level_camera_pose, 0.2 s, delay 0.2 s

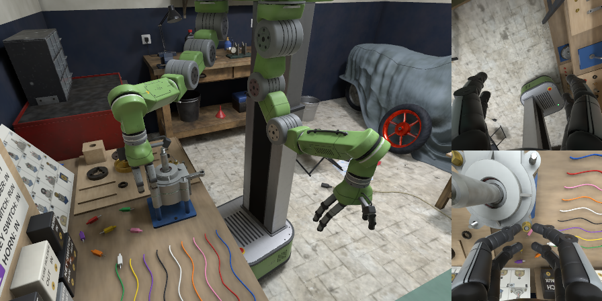R -240 484 601, 1 100 0, 44 0 -90, 17, tips 19 -16 147, 18 16 147, -18 15 147, -18 -15 147. L 340 576 535, 0 100 0, -100 0 -3, 126, tips 18 74 147, 18 -74 147, -18 -74 147, -18 74 147. Base. Camera 645, 0 52 85, 100 1 0
R440621400501600500544500410017t500500500i500500500m500500500r500500500 L585644384500600500400500497126t500500500i500500500m500500500r500500500 B500500500

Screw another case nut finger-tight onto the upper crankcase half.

R443621398500600500597500476017r500499500
